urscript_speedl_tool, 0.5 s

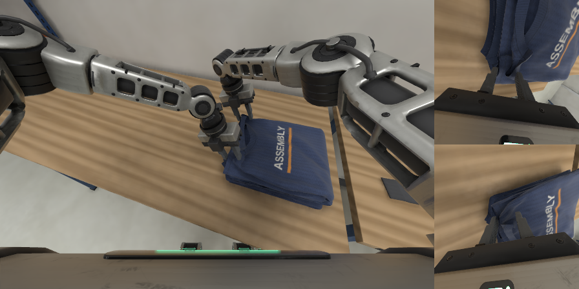R 108 409 427, 40 91 -13, 86 -42 -28, 38. L 46 409 250, 40 91 -14, 86 -43 -29, 38. Base. Head 0 54. Camera 1314, 0 81 58, 100 0 0

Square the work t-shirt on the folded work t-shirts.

speedl(in_tool([0.002, -0.058, -0.068, 0.41, 0.00, 0.00]), a=5) # right
rq_move(167) # right
speedl(in_tool([0.000, -0.055, -0.067, 0.41, 0.01, 0.00]), a=5) # left
rq_move(166) # left
set_base([0.000, 0.000, 0.000])
set_head([0.00, 0.00])
